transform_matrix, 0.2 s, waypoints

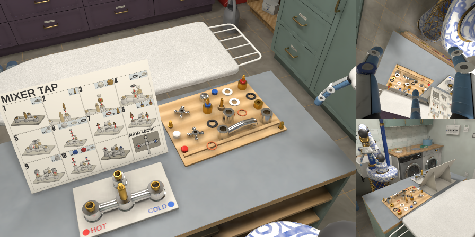R 284 -190 306, 0 0 -100, 0 100 0, 142, tips 0 -82 147, 71 41 147, -71 41 147. Base. Camera -41 352 853, 64 -24 -73, -38 -93 -3
matrix: -1.000 0.000 0.002 0.284 0.000 1.000 -0.003 -0.190 -0.002 -0.003 -1.000 0.306; gripper: 0.142; thumb: 0.000 -0.082 0.147; index: 0.071 0.041 0.147; middle: -0.071 0.041 0.147
base: 0.000 0.000 0.000

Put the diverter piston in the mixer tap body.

matrix: -1.000 0.000 0.000 0.286 0.000 1.000 0.000 -0.192 0.000 0.000 -1.000 0.305
base: 0.023 -0.029 -0.011
